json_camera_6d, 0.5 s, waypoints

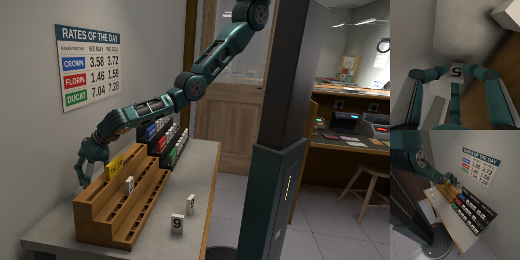R -347 179 816, -22 96 14, 92 26 -30, 33, tips 0 -25 152, 21 12 152, -22 13 152. Base. Camera 503, 7 -95 -31
{"arm": {"position": [-0.347, 0.179, 0.816], "rotation": [0.323, -0.064, 0.944, 0.920, 0.257, -0.297], "gripper": 0.033, "thumb": [0.000, -0.025, 0.152], "index": [0.021, 0.012, 0.152], "middle": [-0.022, 0.013, 0.152]}, "base": [0.000, 0.000, 0.000]}

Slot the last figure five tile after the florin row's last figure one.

{"arm": {"position": [-0.347, 0.179, 0.815], "rotation": [0.323, -0.064, 0.944, 0.919, 0.258, -0.297], "gripper": 0.011, "thumb": [0.000, -0.014, 0.152], "index": [0.013, 0.007, 0.152], "middle": [-0.013, 0.007, 0.152]}, "base": [0.000, 0.000, 0.000]}
